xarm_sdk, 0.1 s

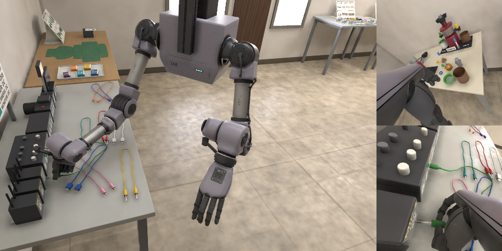R 561 -351 30, 45 -1 -89, -79 -47 -39, 2, tips 16 33 108, 22 55 109, 5 45 62, -12 43 56, -28 40 50. L 522 322 262, 0 0 -100, -100 0 0, 96, tips 15 12 123, 26 -106 124, 5 -106 125, -16 -106 122, -40 -102 103. Base. Camera 1013 480 897, -74 -36 -57, -48 88 6
right.set_servo_cartesian([560.7, -350.9, 30.3, -156.5, -12.6, -65.0])
right.set_gripper_position(19)
right.move_thumb(15.7, 32.9, 108.0)
right.move_index(21.6, 55.3, 109.3)
right.move_middle(5.0, 44.8, 62.3)
right.move_ring(-11.8, 42.8, 55.7)
right.move_little(-27.8, 40.2, 50.1)
left.set_servo_cartesian([521.6, 321.5, 262.1, 180.0, 0.0, -90.0])
left.set_gripper_position(850)
left.move_thumb(15.1, 12.0, 123.1)
left.move_index(25.9, -105.5, 124.4)
left.move_middle(5.0, -106.3, 125.3)
left.move_ring(-16.1, -106.3, 121.7)
left.move_little(-39.7, -102.1, 103.1)
base.move(0.0, 0.0, 0.0)

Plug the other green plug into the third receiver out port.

right.set_servo_cartesian([562.8, -352.1, 29.1, -156.5, -12.6, -65.0])
right.set_gripper_position(0)
right.move_thumb(18.2, 41.3, 104.6)
right.move_index(20.6, 47.9, 105.1)
right.move_middle(5.0, 44.7, 62.3)
right.move_ring(-11.6, 42.4, 56.2)
right.move_little(-27.4, 39.8, 50.8)
left.move_thumb(15.0, 12.0, 123.1)
left.move_index(25.9, -105.4, 124.4)
left.move_middle(5.0, -106.2, 125.3)
left.move_little(-39.7, -102.0, 103.2)
base.move(-0.2, -0.2, 0.0)
